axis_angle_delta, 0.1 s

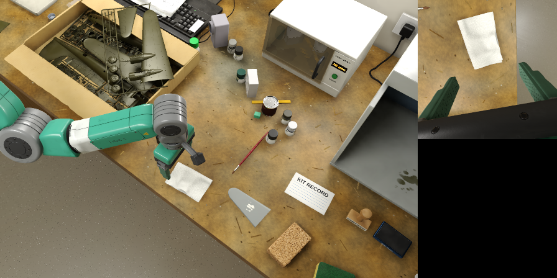R 496 208 132, 1 1 -100, 9 -100 -1, 90. Camera 815 -101 1048, -28 39 -88, 80 60 1

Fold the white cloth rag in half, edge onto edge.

position: -0.1 0.2 0.1; rotation: -0.67 0.72 0.18 0.6
